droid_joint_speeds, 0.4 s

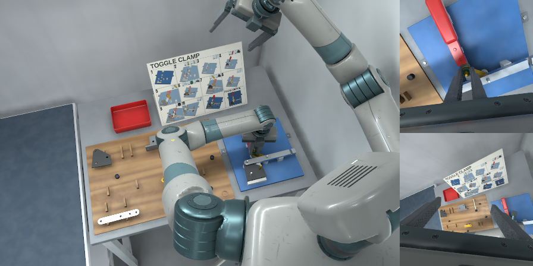R joints 84 -10 -49 70 62 -97 72, 683 221 557, 23 43 -87, -2 -89 -45, 128. L joints 50 22 -77 90 53 -86 72, 559 82 55, 0 0 -100, 12 -99 0, 18. Torso joints 929. Camera -100 211 1292, 50 8 -86, 13 -99 -1

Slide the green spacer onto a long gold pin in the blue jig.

[0.00, 0.00, 0.00, 0.00, 0.00, 0.00, 0.00, 0.00, 0.00, 0.00, 0.00, -0.01, 0.00, 0.01, -0.01, 1.00, 0.000]
